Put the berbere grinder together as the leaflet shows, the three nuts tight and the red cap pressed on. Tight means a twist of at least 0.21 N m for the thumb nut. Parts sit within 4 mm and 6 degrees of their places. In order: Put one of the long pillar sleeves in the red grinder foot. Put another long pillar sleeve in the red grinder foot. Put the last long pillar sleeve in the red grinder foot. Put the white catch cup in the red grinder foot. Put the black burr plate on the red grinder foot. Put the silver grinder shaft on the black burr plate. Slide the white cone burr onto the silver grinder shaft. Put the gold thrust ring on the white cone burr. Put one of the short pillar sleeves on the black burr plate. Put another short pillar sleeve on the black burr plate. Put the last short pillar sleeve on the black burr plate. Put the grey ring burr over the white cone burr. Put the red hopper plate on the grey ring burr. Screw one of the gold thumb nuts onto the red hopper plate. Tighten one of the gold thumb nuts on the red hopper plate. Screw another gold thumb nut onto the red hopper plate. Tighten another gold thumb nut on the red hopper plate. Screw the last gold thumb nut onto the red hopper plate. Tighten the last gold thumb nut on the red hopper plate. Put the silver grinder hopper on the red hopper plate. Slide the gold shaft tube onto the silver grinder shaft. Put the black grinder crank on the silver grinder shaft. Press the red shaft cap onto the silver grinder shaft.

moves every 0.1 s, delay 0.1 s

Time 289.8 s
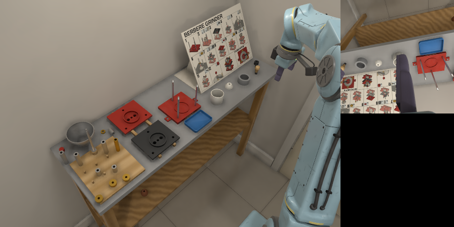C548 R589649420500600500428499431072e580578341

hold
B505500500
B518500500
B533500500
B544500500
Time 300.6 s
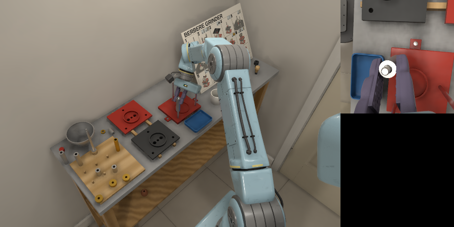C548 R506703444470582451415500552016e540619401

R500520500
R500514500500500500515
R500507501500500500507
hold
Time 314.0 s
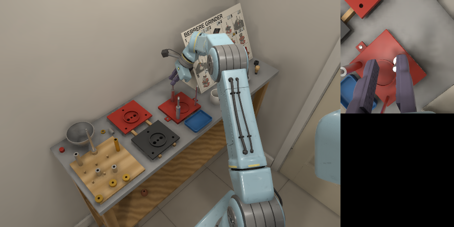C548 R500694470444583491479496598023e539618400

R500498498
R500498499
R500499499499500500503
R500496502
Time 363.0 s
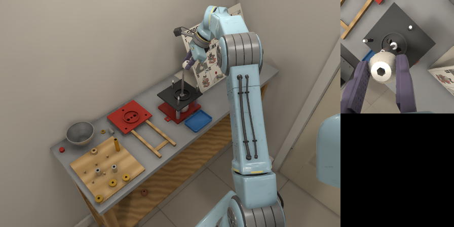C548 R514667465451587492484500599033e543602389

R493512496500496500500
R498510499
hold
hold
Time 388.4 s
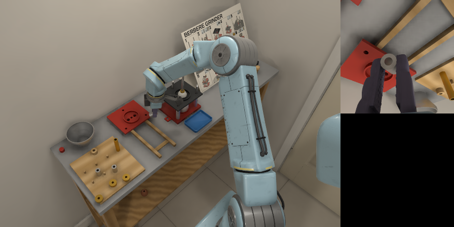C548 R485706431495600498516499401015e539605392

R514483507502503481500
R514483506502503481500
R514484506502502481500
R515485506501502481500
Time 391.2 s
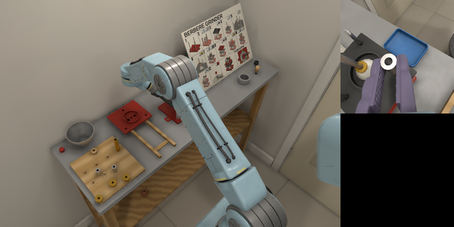C548 R510690442587550496496499400015e503619387

hold
hold
R500508500
R500517500
R500522500
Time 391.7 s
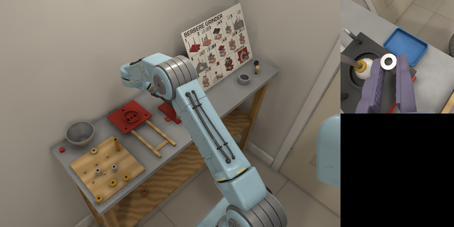C548 R509691442587550496497499400015e503620387

R500521500500500501500
R500517500
R500512500501500500515
R500507500500500500508
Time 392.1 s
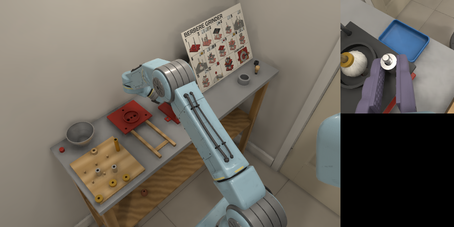C548 R510700442586550496496499400015e502625390

hold
hold
hold
hold
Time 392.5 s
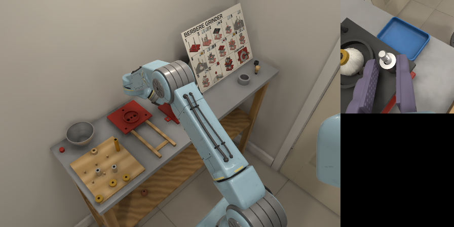C548 R510702442586550496496499400023e502626390

R500492499
R500483498
R498475496
R495472493500498502500
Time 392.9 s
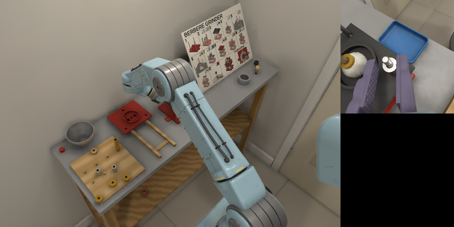C548 R510697441586550496496499400023e502623389

R484482482500495505500
R472496470500493508500e502477483
R466506464500492510500e501480484
R467509464500492510503e500483485
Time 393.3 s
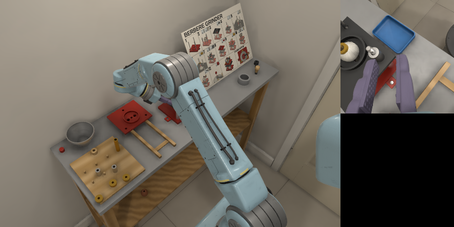C548 R501691432581558503505499400023e503613382

R466510463499491510500e498486486
R466512463498491510500e497489487
R467512464498492510500e496492489
R467513464498492510500e495494490
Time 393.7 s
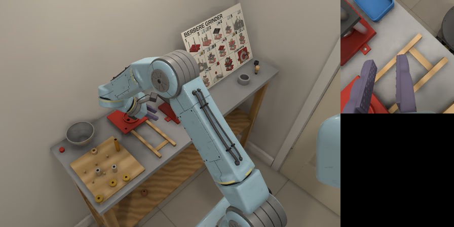C548 R486696415571570512518499402026e502607376

R467513464498492510500e494496491
R467514463498491510500e493498491
R467514464497491510500e492500492
R467514464496492509500e490502493
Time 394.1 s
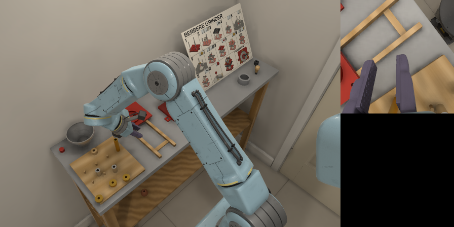C548 R472702399558580519531500405026e499605371

R467516464496492509500e489504495
R468517465497492509500
R472516469497493508500
R477514474497494507500
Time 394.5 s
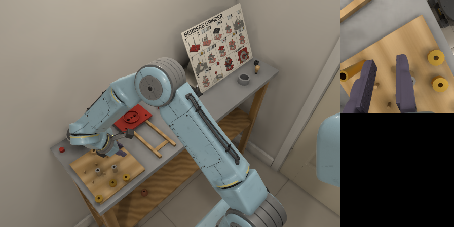C548 R456710382543588521544500410026e493608368

R484513483497496505500
R490511489498498503500
R495506495
hold
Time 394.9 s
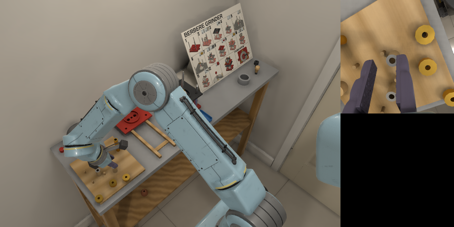C548 R451714377538591520547499412026e490610367

hold
hold
R500500501500499500500
R500501500
R501505500
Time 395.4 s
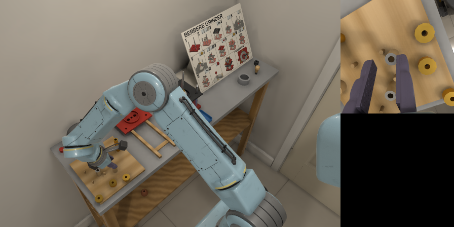C548 R451714376537591520548499412026e490610367

R501511500
R500516500
R499517500
R499514501
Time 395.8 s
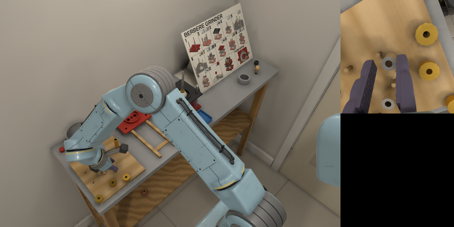C548 R451719376538591520548499412026e488613368

R499510502
hold
hold
R500500500
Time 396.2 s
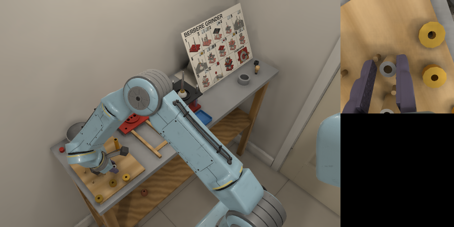C548 R451723377538591520548499412026e487616369

R500500500500500500473
hold
hold
hold
hold
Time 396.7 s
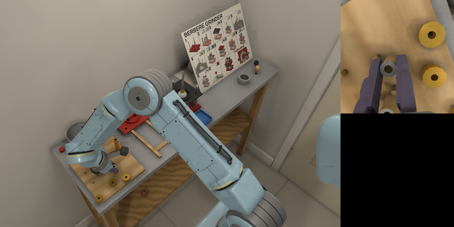C548 R451723377538591520548499412017e487616369

hold
hold
hold
R500491500
